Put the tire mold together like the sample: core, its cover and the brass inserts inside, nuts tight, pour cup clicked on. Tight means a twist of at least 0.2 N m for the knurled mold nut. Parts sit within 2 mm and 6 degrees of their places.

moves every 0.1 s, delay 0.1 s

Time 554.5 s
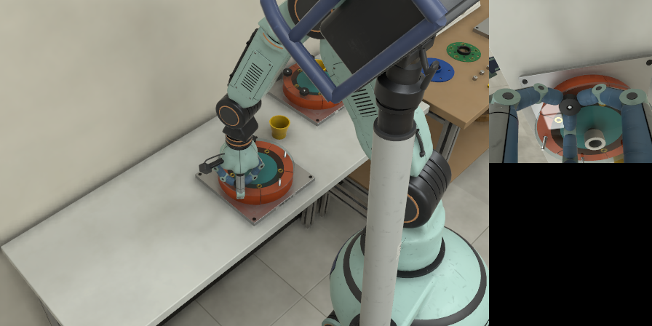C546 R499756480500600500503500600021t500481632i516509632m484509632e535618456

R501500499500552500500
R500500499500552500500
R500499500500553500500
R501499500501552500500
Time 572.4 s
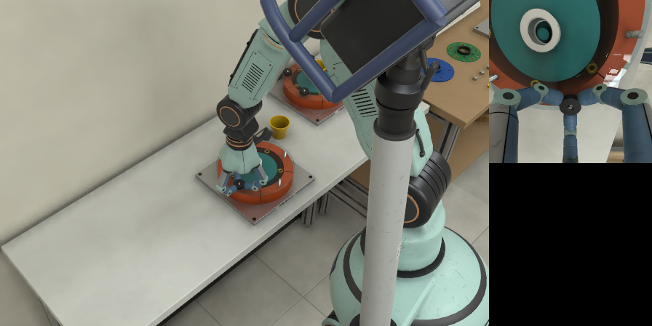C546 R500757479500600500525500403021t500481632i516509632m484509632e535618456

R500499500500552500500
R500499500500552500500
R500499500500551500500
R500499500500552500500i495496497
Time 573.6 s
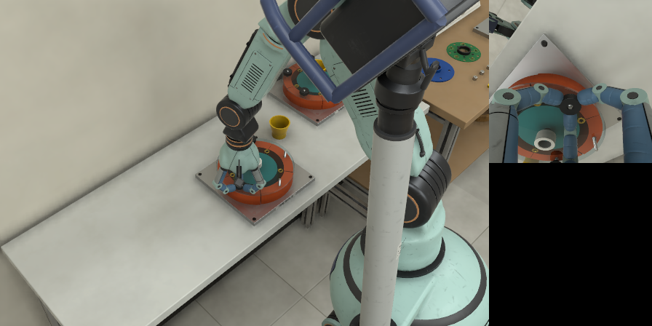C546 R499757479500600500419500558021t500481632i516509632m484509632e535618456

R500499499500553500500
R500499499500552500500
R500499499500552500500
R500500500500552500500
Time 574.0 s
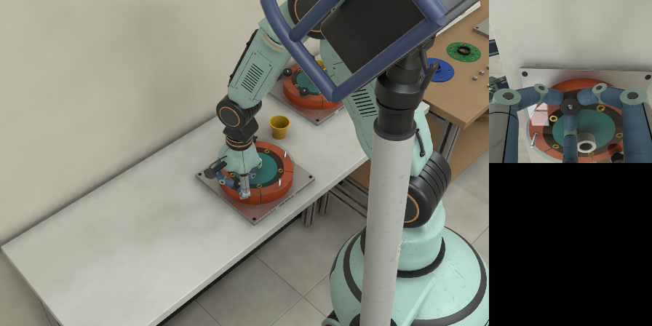C546 R499757479500600500484500599021t500481632i517509632m484509632e535618456

R500500500500552500500
R500499500500553500500
R500499500500552500500m504495497
R499500500500552500500
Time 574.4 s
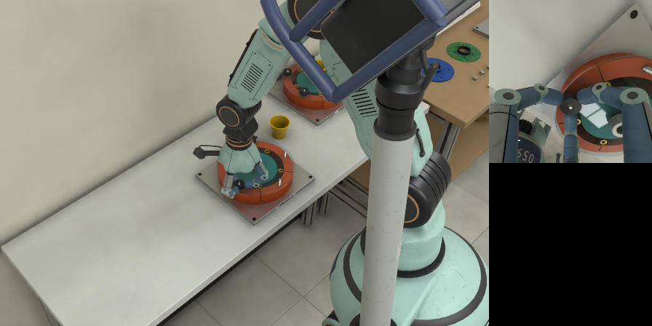C546 R499757479500600500550500587021t500481632i517508632m484510632e535618457

R499500499500552500500
R500500499501553500500
R500500500501553500500
R500499500500544500500
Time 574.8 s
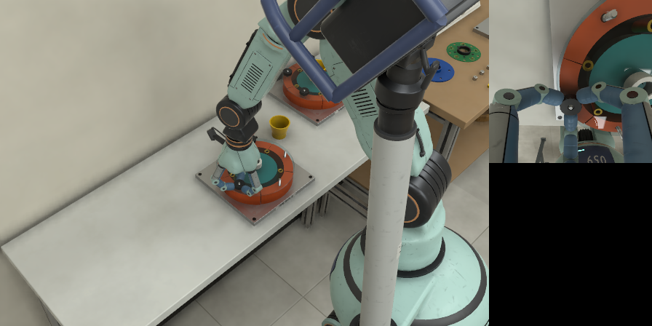C546 R499757479500600500597500526021t500482632i518507632m484510632e535618457

R500500499500533500500
R500500499500521500500i492500496m503494497
hold
R500500500500500500500
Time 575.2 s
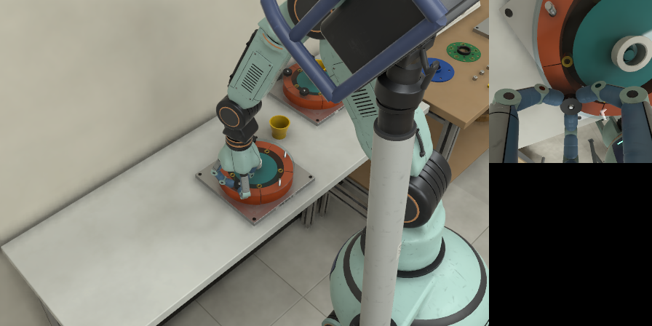C546 R499757479500600500597500475021t500482632i518506632m485510631e535618456

hold
hold
Ri491501496m502493497
hold
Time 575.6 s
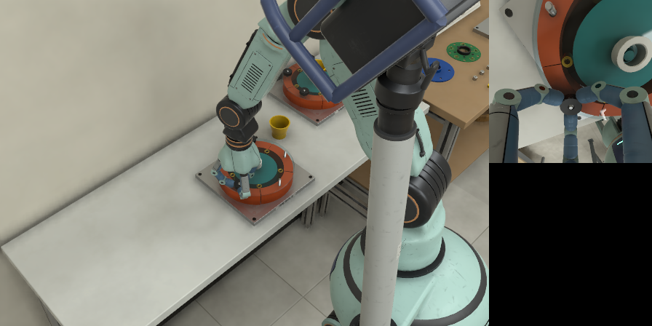C546 R499757479500600500597500475021t500482632i518506632m484509631e535618457

Ri492500496m503495497
Rt500502499i496500498m502497498
Rt500499500i500499500m500501500
Rt500497500i502501500m498501500
Rt500496500i503502500m496502500
Rt500494500i504505500m495502500
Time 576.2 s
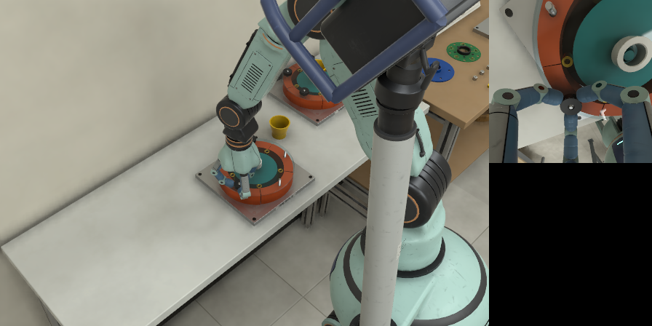C546 R499757479500600500597500475023t500480632i519506632m483510632e535618456

Ri503505500
Rm497502501
Rt500499501i500502501
R500500500500493500500
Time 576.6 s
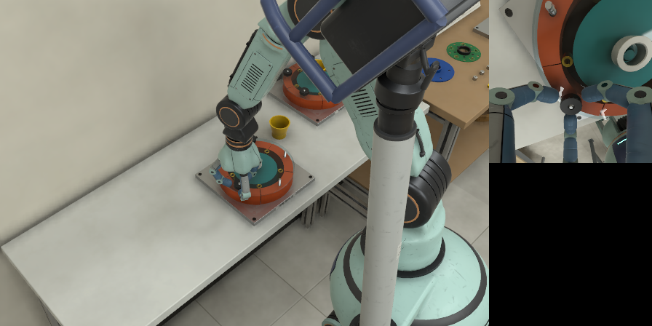C546 R499757479500600500597500475034t500475632i523511632m479512632e535618456

R500500500500482500500i499501500
R500500500500469500500
R500499500500456500500
R500499500500449500500
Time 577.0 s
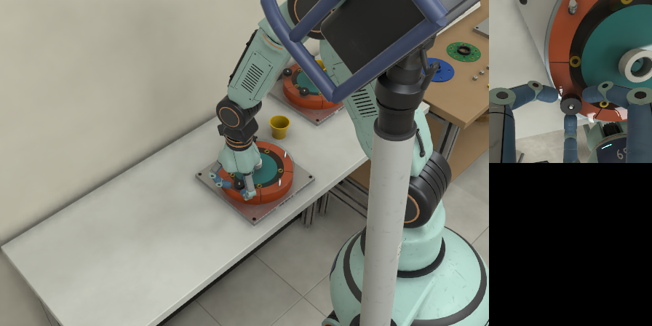C546 R499757479500600500600500501035t500474633i522513633m478513632e535618456

R500500500500447500500
R501500500500447500500
R501500500500446500500
R501500500500446500500
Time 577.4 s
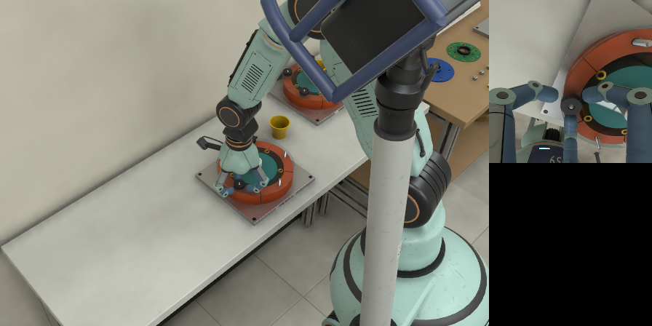C546 R499757479500600500578500563035t500474633i522513632m478513632e535618456

R500500500500447500500
R500500501500454500500
R500500501500465500500
R500501500500478500500
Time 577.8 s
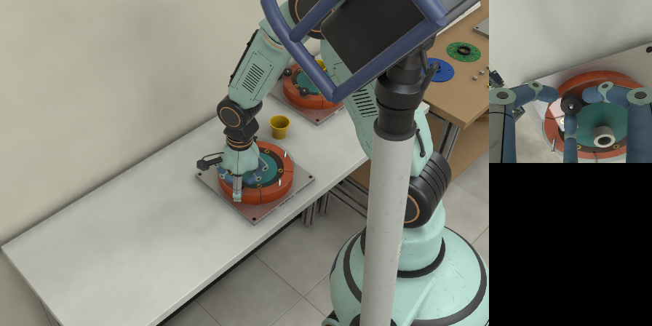C546 R500756479500600500502500600035t500474633i522513632m478513632e535618456

hold
R500500500
hold
Rt500502500i499499500m501499500
Rt500512500i490494500m510494500
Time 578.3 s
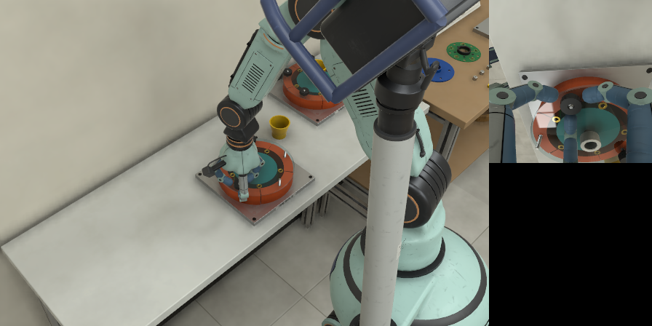C546 R500757479500600500483500598035t500474633i522513632m478513632e535618456

Rt500512500
Rt500511500i490494500m510494500
Rt500501497i496497497m504498497
Rt500505494i490494492m509494492
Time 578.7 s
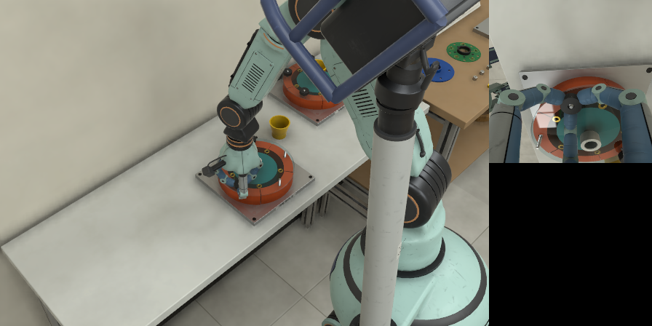C546 R500756479500600500483500599017t500485634i515508634m486508634e535618456

Rt500510492i484491488m514492489
Ri485492490m513492491
Rt500507496i488495493m510494494
Rt500508496i487494492m511493493
